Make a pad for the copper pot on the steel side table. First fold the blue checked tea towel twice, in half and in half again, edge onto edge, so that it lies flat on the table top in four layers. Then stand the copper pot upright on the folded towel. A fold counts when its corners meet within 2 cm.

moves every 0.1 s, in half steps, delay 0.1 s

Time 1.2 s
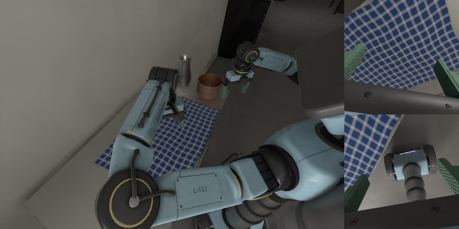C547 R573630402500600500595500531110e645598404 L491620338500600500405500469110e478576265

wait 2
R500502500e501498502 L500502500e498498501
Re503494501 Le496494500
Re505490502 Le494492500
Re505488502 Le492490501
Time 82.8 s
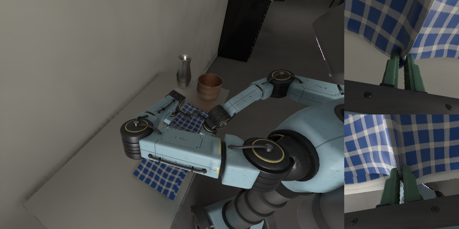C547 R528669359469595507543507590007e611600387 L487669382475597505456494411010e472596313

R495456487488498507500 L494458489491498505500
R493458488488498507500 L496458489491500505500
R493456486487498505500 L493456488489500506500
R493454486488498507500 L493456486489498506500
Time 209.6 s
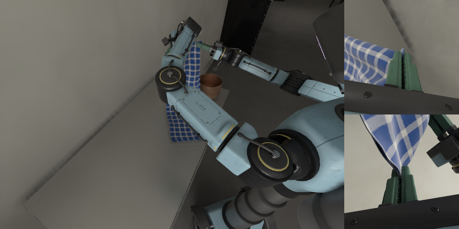C547 R528590456407476528474490404003e640614399 L489601447453573549485439578003e496579349

R500538506504500500500 L499538509
R498538505506500500500 L499540509504500499500
R500538506506500498500 L498540507
R500536506506500498500 L498540505502502499500
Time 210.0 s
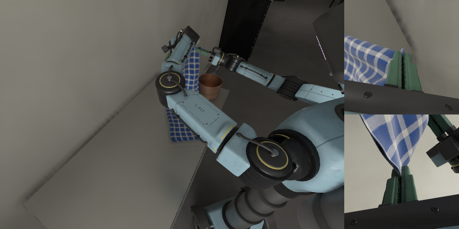C547 R528598458407476527474493404003e637618396 L488609449454572551485437576003e496583349

R499534503508500497500 L500536504501502497500
R497532499508500497500 L501532502
R500526500 L501526502502500499500
R500522500504500499500 L501520502
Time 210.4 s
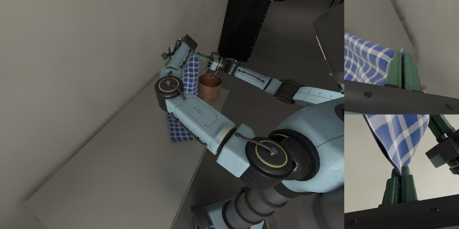C547 R528605458406476526474498404003e635621394 L488617450455573552485436576003e495587349

R499514498 L500516500
R500508500 L500510500
R500504500
L501500502
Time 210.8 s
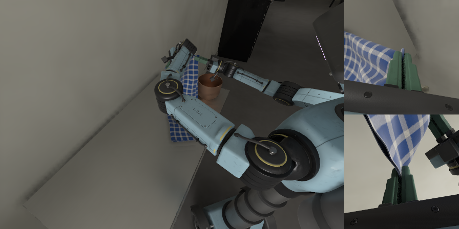C547 R528608458406476526474499404003e635622394 L488620450455572552485436575003e495588349

hold
hold
hold
R500500500503500501500
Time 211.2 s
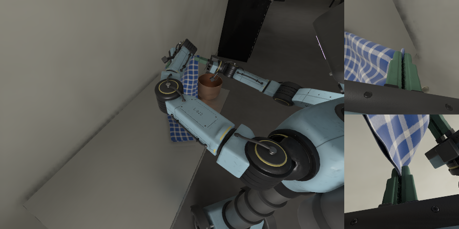C547 R528608458406476526474499404003e635622394 L488620450455572552485436575003e495588349

hold
hold
hold
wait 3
R501502497 L499502498
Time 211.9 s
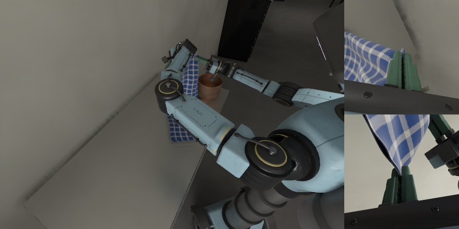C547 R528608458406476525474500404003e634622393 L488620450455572552485436575003e495588349

R502502495502498499500 L500504496
R505504492504498499500 L502504493502502499500
R508504486506498498500 L503506490
R509508478508498497500 L505508485e487498488
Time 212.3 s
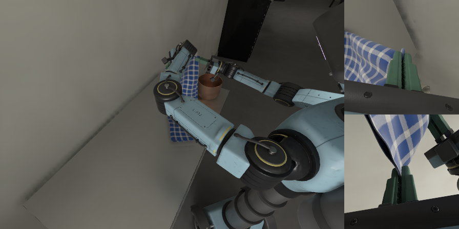C547 R529609457406476524475503403003e636624393 L489621449456572553486435575003e493589348

R509508473510496498500 L506510481
R512510470512496498500 L505510479500502500500
R511514466514496497500 L506514476500502500500
R510514464514496497500 L506512476502502499500
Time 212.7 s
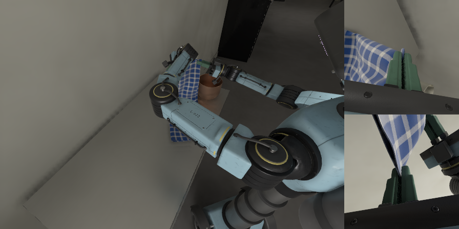C547 R531611450405476520477511403003e642628392 L490623444456572554487435575003e490590344

R510514462512496498500 L507514474
R508516463512496498500 L505514473502502499500
R508518463514494497500 L507516472
R508520465514494497500 L506518470501502502500
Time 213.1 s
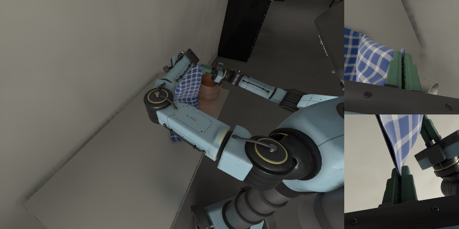C547 R533615442404477515480521404003e647633391 L491626438457571556488434574003e486592339

R510518462513496500500e524524495 L507518472501504502500
R509518460513496500500 L507518472e483506476
R508520459514496497500 L507520472502502499500
R507520461512496498500 L507518472502502499500
